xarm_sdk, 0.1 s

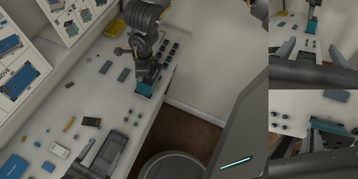R 445 -168 966, 0 0 -100, 58 -82 0, 6. L 382 135 983, 12 -98 -14, -99 -12 0, 84. Base. Camera 239 205 1585, 27 -43 -86, -83 -56 2
right.set_servo_cartesian([444.6, -168.2, 966.4, 179.8, -0.1, 35.3])
right.set_gripper_position(46)
left.set_servo_cartesian([381.5, 135.2, 983.1, 178.4, -82.2, -81.7])
left.set_gripper_position(648)
base.move(0.0, 0.0, 0.0)

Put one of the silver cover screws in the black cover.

right.set_servo_cartesian([444.8, -168.1, 966.2, 179.8, -0.1, 18.8])
right.set_gripper_position(41)
left.set_servo_cartesian([381.6, 135.1, 983.1, 178.5, -82.2, -81.7])
